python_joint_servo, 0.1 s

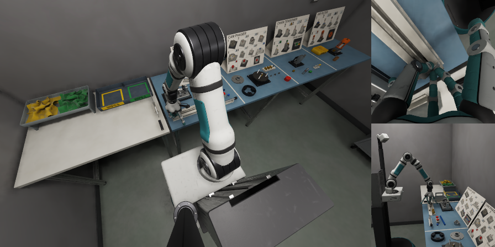R joints -5 28 120 1 35 -85, 490 37 39, -7 0 -100, 1 100 0, 5, tips 0 -10 146, 98 -32 140, 6 9 146, -6 9 147, -97 -32 142. Torso joints 674. Base. Camera 4 161 783, 46 -20 -87, -39 -92 0
arm.servo_j([-0.080, 0.489, 2.097, 0.009, 0.619, -1.491])
arm.gripper.move(0.005)
arm.move_thumb(0.000, -0.010, 0.146)
arm.move_index(0.098, -0.032, 0.140)
arm.move_middle(0.006, 0.009, 0.146)
arm.move_ring(-0.006, 0.009, 0.147)
arm.move_little(-0.097, -0.032, 0.142)
torso.move(0.674)
base.move(0.000, 0.000, 0.000)

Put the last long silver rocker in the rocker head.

arm.servo_j([-0.081, 0.481, 2.099, 0.010, 0.625, -1.491])
arm.gripper.move(0.017)
arm.move_thumb(0.000, 0.019, 0.122)
arm.move_index(0.091, -0.030, 0.144)
arm.move_middle(-0.007, -0.012, 0.128)
arm.move_ring(0.009, -0.014, 0.126)
arm.move_little(-0.100, -0.032, 0.140)
base.move(0.000, 0.000, 0.001)
